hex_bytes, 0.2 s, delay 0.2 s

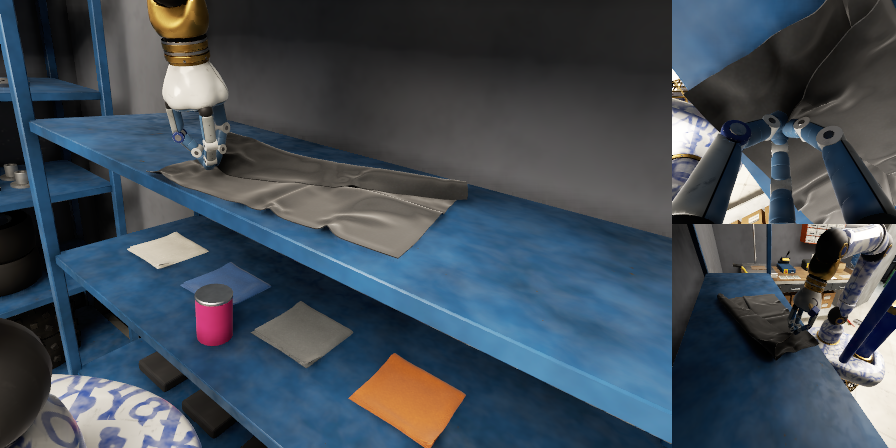R -186 173 634, 10 97 23, 99 -11 2, 0, tips 0 -4 147, -3 7 144, -8 -1 147. Camera 1424, 4 39 92, 100 -10 0

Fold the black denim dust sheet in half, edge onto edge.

803802805800800800A1F800800800800800800800800800
